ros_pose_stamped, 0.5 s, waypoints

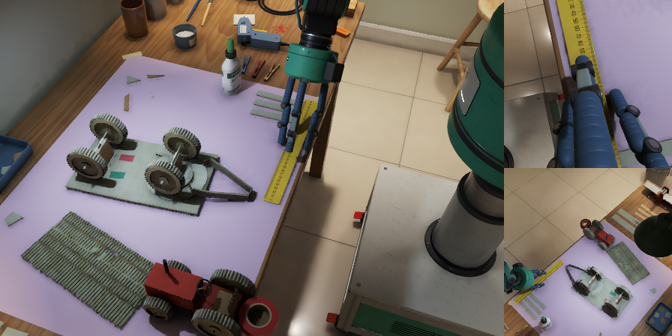R 475 195 775, 0 54 -84, 87 42 27, 52. Camera 326 885 1512, 21 -61 -76, -94 -34 1
pose: {position: {x: 0.4752, y: 0.1953, z: 0.7754}, orientation: {x: -0.479, y: -0.831, z: -0.245, w: 0.144}}
gripper: {position: 0.0516}

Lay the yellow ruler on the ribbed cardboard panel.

pose: {position: {x: 0.4754, y: 0.1953, z: 0.7730}, orientation: {x: -0.480, y: -0.831, z: -0.245, w: 0.142}}
gripper: {position: 0.0417}
